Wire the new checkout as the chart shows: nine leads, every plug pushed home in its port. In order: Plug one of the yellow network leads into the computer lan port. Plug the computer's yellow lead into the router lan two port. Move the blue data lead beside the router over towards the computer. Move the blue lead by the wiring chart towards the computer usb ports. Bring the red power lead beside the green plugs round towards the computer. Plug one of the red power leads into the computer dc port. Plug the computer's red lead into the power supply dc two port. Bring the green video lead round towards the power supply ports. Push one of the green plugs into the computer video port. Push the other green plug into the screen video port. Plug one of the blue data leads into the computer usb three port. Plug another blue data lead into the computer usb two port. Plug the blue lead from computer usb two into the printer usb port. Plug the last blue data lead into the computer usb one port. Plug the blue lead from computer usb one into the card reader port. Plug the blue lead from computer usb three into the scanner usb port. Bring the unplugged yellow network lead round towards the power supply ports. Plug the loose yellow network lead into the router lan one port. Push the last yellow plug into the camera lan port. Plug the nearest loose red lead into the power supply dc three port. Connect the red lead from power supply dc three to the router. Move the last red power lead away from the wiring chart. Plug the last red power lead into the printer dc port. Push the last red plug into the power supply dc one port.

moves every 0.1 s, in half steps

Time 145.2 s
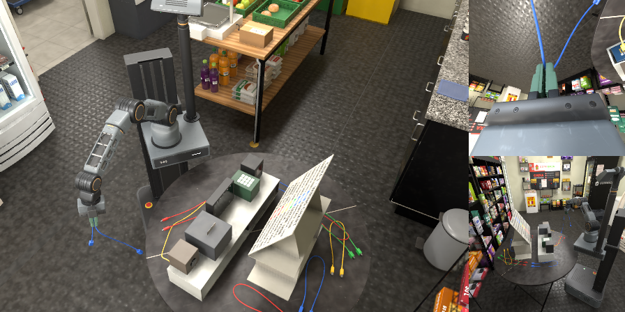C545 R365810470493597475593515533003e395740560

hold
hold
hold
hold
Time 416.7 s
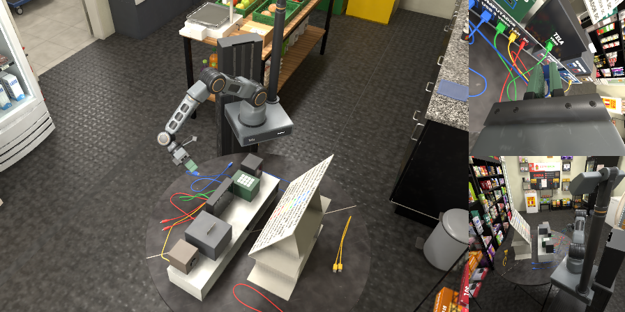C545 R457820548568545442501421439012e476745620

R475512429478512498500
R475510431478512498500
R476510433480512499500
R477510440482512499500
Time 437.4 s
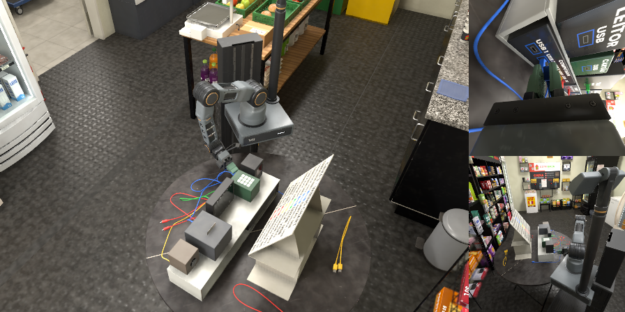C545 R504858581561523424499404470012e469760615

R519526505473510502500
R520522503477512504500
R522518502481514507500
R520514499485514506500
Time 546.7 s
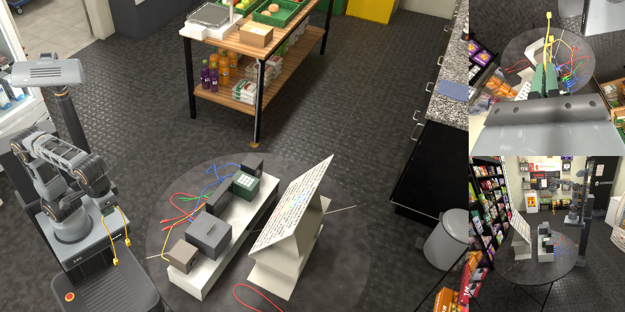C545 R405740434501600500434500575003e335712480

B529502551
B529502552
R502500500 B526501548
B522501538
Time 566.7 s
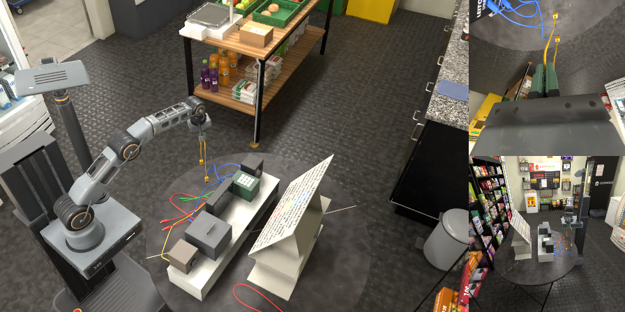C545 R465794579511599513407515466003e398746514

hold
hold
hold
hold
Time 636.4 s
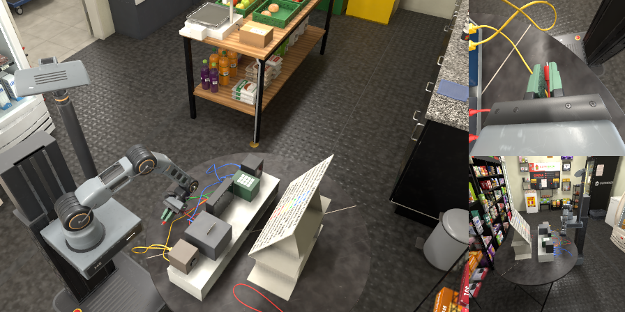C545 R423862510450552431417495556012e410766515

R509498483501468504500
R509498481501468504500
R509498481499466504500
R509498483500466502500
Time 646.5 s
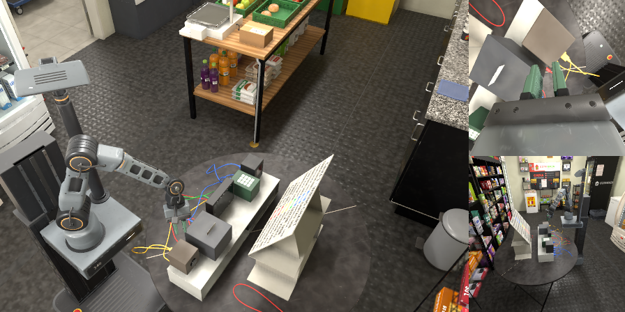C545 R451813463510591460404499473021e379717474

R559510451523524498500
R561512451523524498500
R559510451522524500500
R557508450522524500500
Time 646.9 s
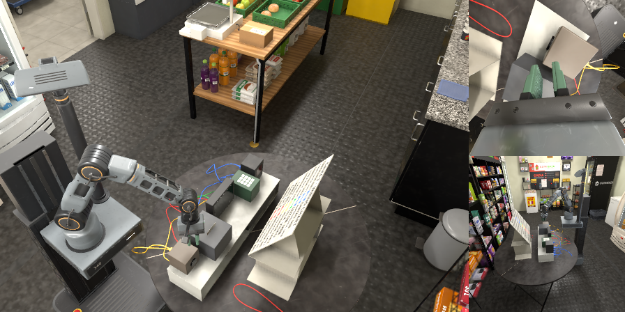C545 R465816452505597476400503491021e390723468

R559508451523524498500
R560510453521524497500
R562518457520526499500
R564526466518526499500
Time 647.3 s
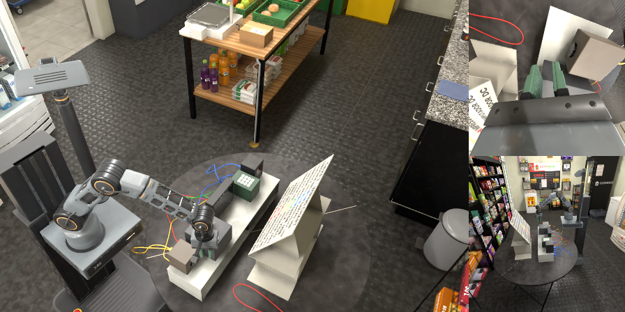C545 R478818441502600492401503512021e402732460

R567540476517526497500
R569552485517528497500
R568562495514530498500
R561570502510528500500
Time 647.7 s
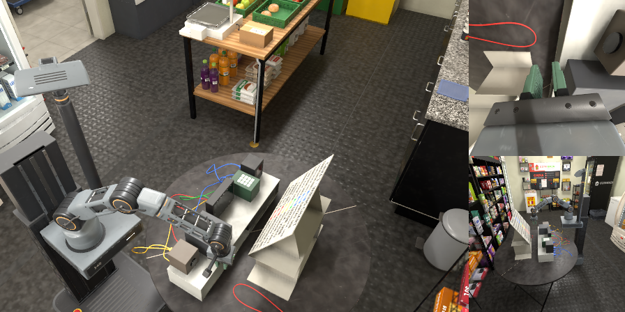C545 R493829438503600504406501533021e415748454

R550576504508522499500
R541580507507516497500
R527582506504512499500
R515582507
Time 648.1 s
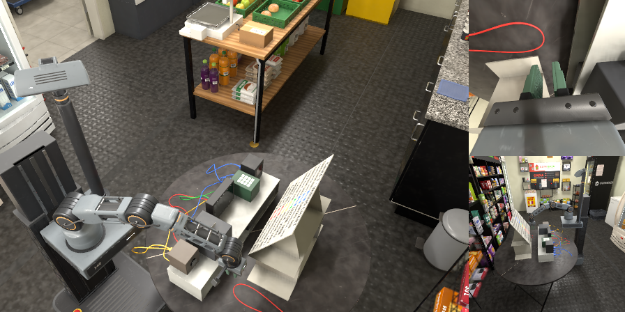C545 R502847438504599509411499546021e424766452

R507570505
R501560506
R501544504
R502532502
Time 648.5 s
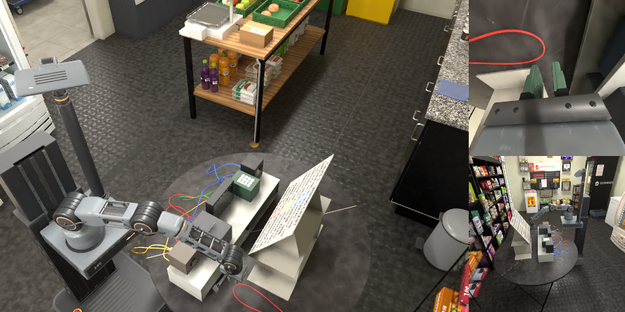C545 R503860439504599509411499546021e426776452

R502516500
hold
hold
hold
hold
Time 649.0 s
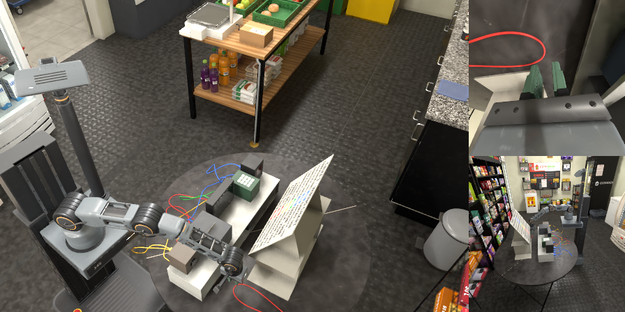C545 R504862440504599509411500546021e426777452

R500510498500504500500
R501522496498506500504
R501526494498506502500
R501526492498506502500
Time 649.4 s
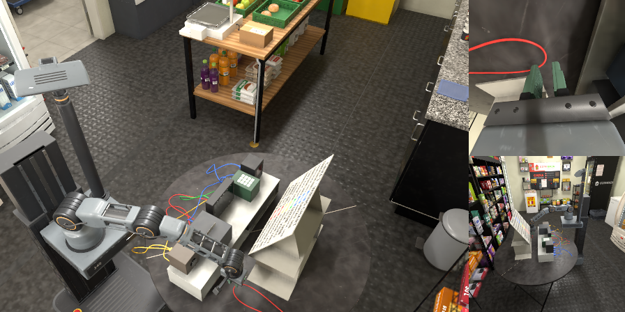C545 R504867439504600508413499550021e427781452

R501528492496506499500
R501528494498506500500
R502524498
R500522498498502502500
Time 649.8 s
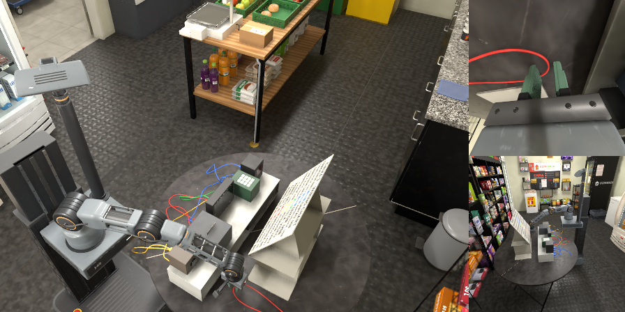C545 R504872437504600506415500552025e427786452

R500520498
R502518500
R502514500500500498503
R500510500
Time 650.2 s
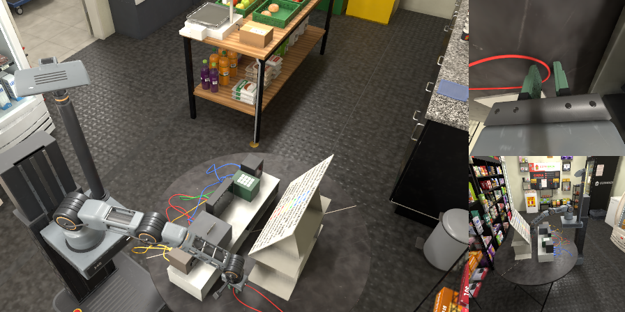C545 R504876437504600506415501553025e427791452

hold
hold
R500500500500500500495
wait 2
R500500500500500500505
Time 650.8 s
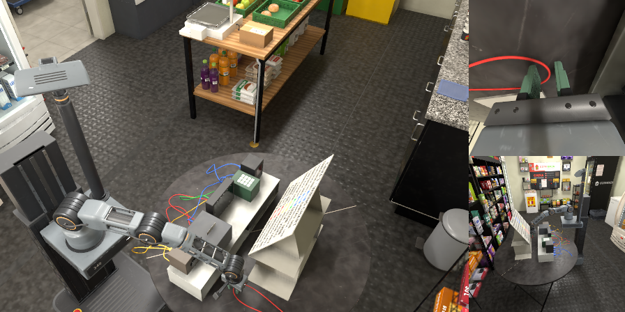C545 R504876437504600506415501553025e427791452

hold
hold
hold
R500500500500500500477
hold
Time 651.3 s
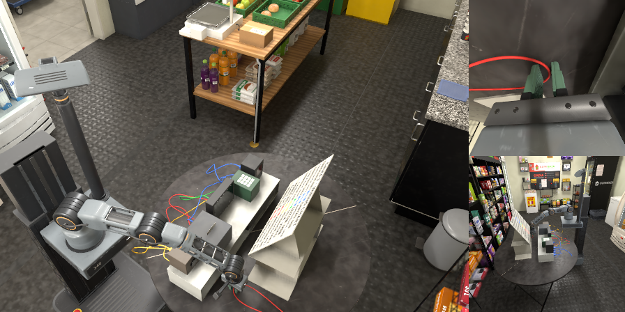C545 R504876437504600506415501553014e427791452

hold
hold
hold
hold
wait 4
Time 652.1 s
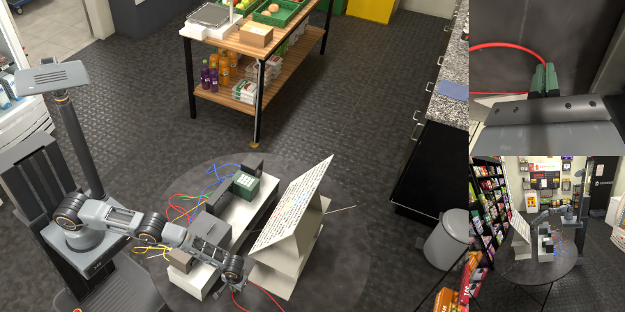C545 R504876437504600506415501553003e427791452

R498488498
R497476495
R497462493
R497456493
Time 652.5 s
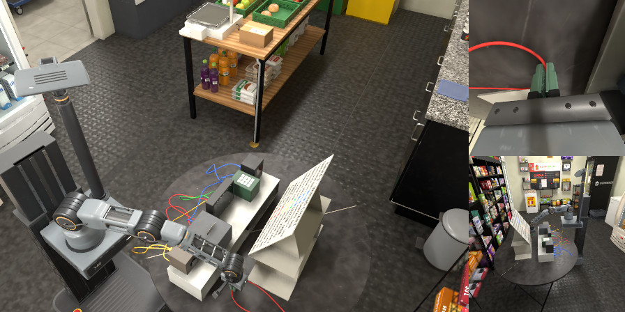C545 R504872437504600506415501553003e427786452

R497450491500500502500
R498450489
R498450488
R496450487498498502500
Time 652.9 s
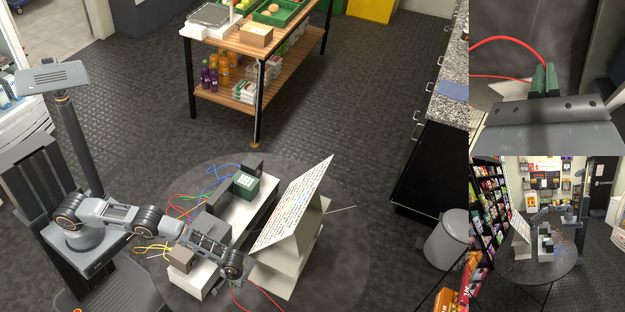C545 R503861434504600505415500553003e426778451

R494452487
R496450487498498502500
R496448485495498503500
R496448485
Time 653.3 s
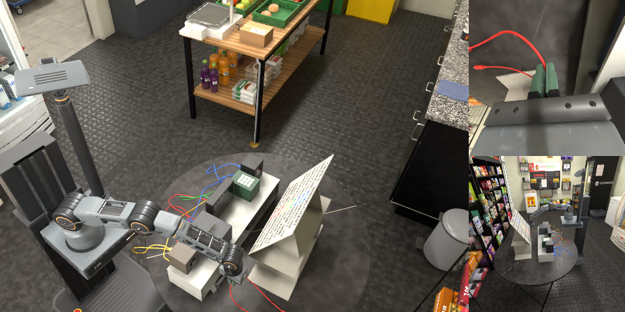C545 R502849431502600503414500551003e424771450

R496450487498498502500
R496450489498498502500
R496450489498498502500
R496450489498498502500
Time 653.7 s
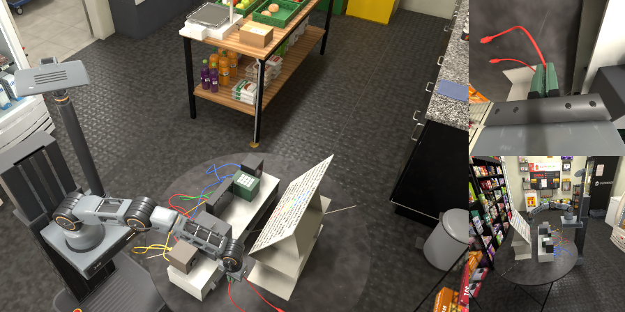C545 R501838429501600501414500550003e422765450

R496448489498498502500
R495448491498496502500
R497450493
R497456493500498500500
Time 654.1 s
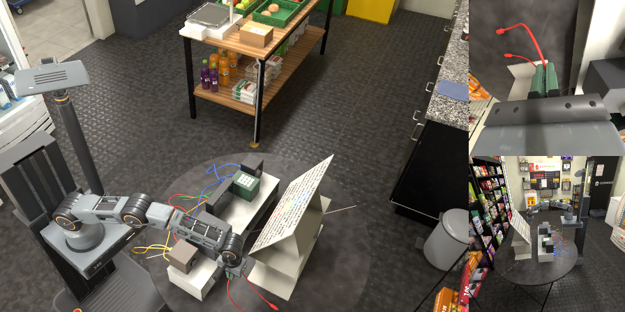C545 R501827427500600499412500548003e421760450

R497462495500496500500
R496466497
R498470500
R498474500
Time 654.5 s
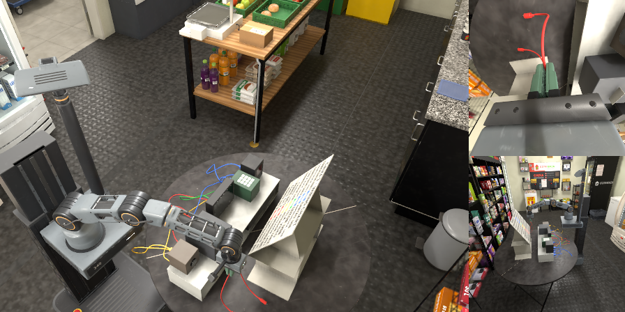C545 R500819426500600499412501547003e419758450

R498478500
R498476500
R498476502
R498476502
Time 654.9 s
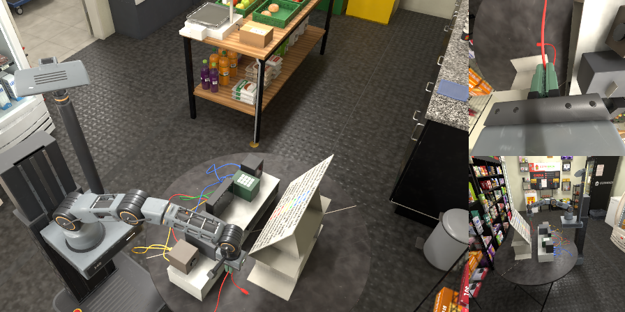C545 R499814426500600499412500547003e418756450

R498476502
R498476502
R500476502
R500476502
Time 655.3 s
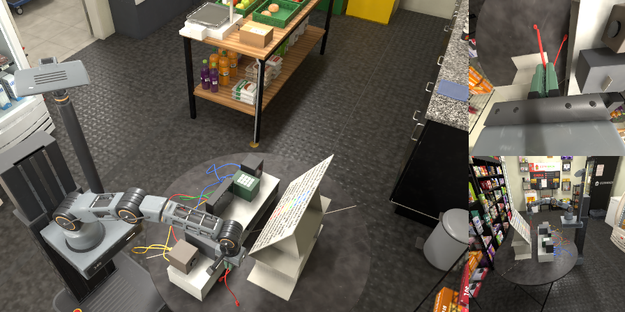C545 R499808427500600499412501547003e418754450

R500476502
R500476502
R498478500
R498476500
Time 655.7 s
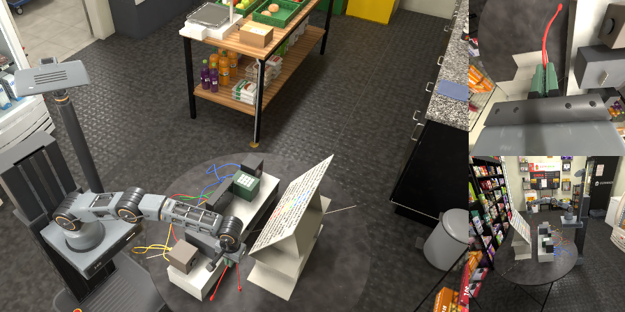C545 R499803427500600499412500547003e417754451

R498476500
R498478500
hold
R500496500
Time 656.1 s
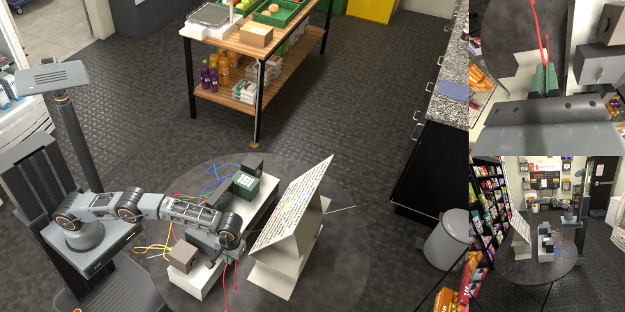C545 R499799427500600499412501547003e417753451

R500500500
hold
hold
hold
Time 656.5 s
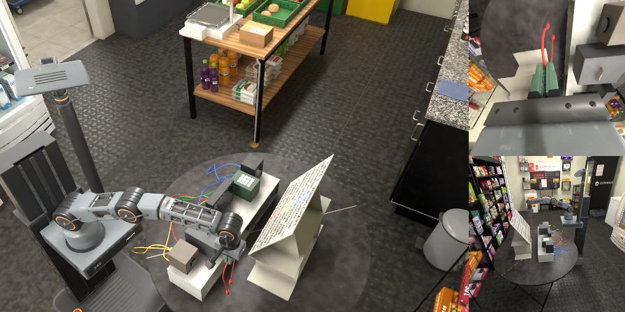C545 R499799427500600499412500547003e417754451

hold
hold
hold
hold
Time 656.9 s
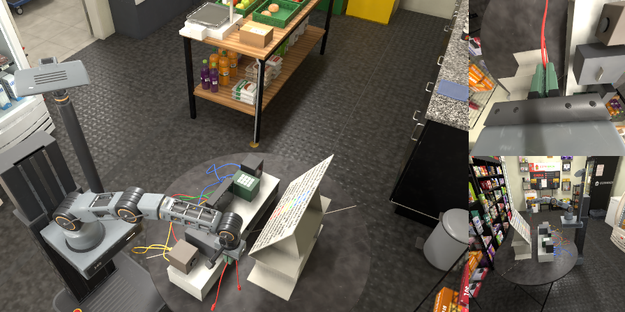C545 R499799427500600499412500547003e417754451

hold
hold
hold
hold
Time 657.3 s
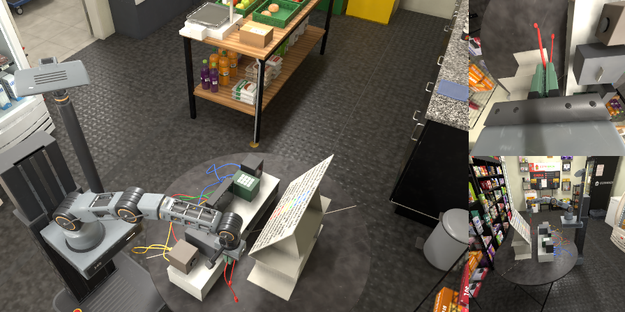C545 R499799427500600499412500547003e417754451

hold
hold
hold
hold
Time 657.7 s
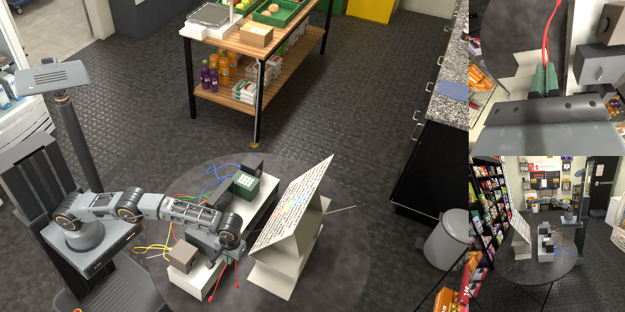C545 R499799427500600499412500547003e417754451

R500498500
R500496500
R498494500
R498492500500500498500
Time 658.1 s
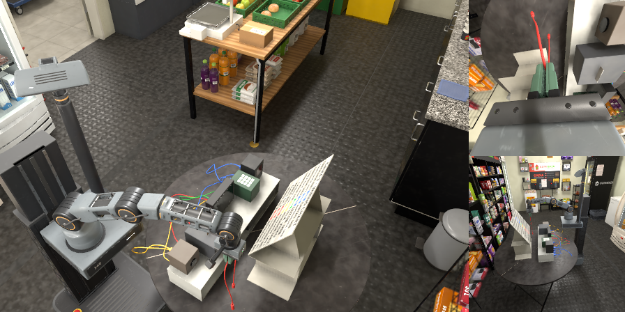C545 R499798427500600499412500547003e417753451

R498486500
R498482500500500498500
R498476500498498498500
R498472500498498498500
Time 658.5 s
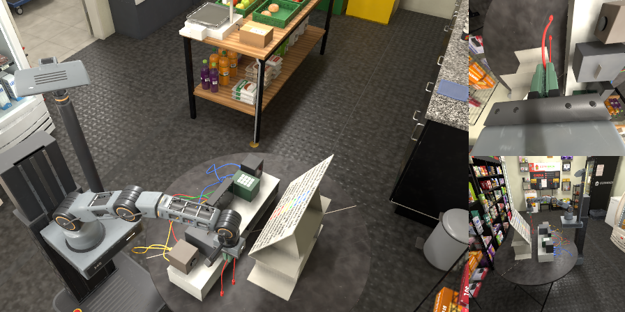C545 R498794427502600499411502546003e416751451

R498464500499500496500
R496456499499500494500
R492448501497498493500
R490444500497498493500
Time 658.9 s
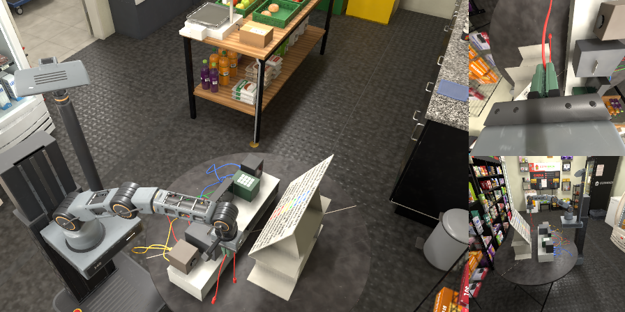C545 R497785427506600498411507545003e414747452

R488440500497498493500
R486438502497498493500
R485436506497496493500
R483436507497496493500
